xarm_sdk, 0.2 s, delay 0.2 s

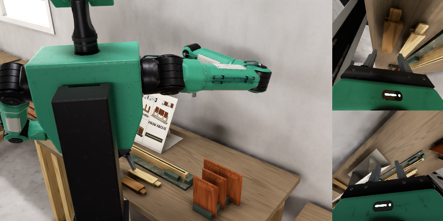R 535 -402 1100, -1 0 -100, -96 -27 1, 42. L 261 -69 857, -41 -40 -82, 70 -71 0, 62. Base. Camera -946 -172 1775, 89 -6 -46, -8 -100 -3
right.set_servo_cartesian([534.7, -401.9, 1100.4, 179.7, 0.3, -74.1])
right.set_gripper_position(323)
left.set_servo_cartesian([260.7, -68.9, 856.8, -179.9, 34.9, 44.5])
left.set_gripper_position(478)
base.move(0.0, 0.0, 0.0)

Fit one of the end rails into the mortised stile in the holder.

right.set_servo_cartesian([534.5, -401.8, 1099.8, 179.7, 0.3, -74.1])
left.set_servo_cartesian([260.6, -68.4, 851.0, -180.0, 34.9, 44.5])
base.move(0.2, 0.0, 0.0)
